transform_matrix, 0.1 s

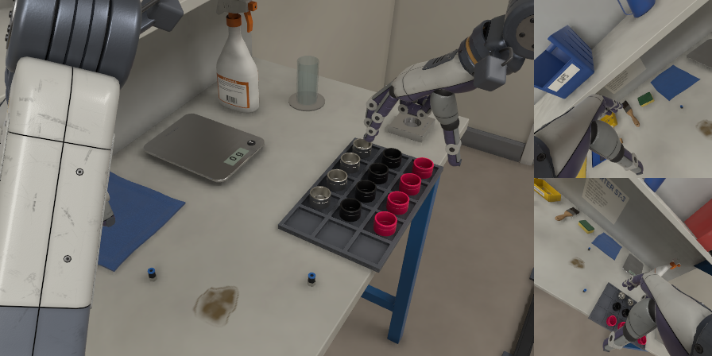R 390 -488 279, 0 0 -100, 100 0 0, 96, tips 15 -11 123, 23 104 125, 6 105 125, -10 40 68, -21 39 61. L 614 -116 368, 0 0 -100, -100 0 0, 96, tips 15 12 123, 21 -106 124, 4 -106 125, -13 -107 122, -28 -104 102. Camera 228 105 709, 43 -64 -64, -84 -54 -2
right matrix: 0.000 1.000 0.001 0.390 1.000 0.000 0.000 -0.488 0.000 0.001 -1.000 0.279; gripper: 0.096; thumb: 0.015 -0.011 0.123; index: 0.023 0.104 0.125; middle: 0.006 0.105 0.125; ring: -0.010 0.040 0.068; little: -0.021 0.039 0.061
left matrix: 0.000 -1.000 -0.001 0.614 -1.000 0.000 0.000 -0.116 0.000 0.001 -1.000 0.368; gripper: 0.096; thumb: 0.015 0.012 0.123; index: 0.021 -0.106 0.124; middle: 0.004 -0.106 0.125; ring: -0.013 -0.107 0.122; little: -0.028 -0.104 0.102

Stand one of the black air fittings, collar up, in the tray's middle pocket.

right matrix: 0.022 1.000 0.000 0.402 1.000 -0.022 0.000 -0.479 0.000 0.000 -1.000 0.259; gripper: 0.076; thumb: 0.015 0.003 0.124; index: 0.024 0.089 0.125; middle: 0.006 0.092 0.125; ring: -0.010 0.040 0.066; little: -0.021 0.039 0.060
left matrix: 0.000 -1.000 -0.001 0.614 -1.000 0.000 0.001 -0.116 -0.001 0.001 -1.000 0.368
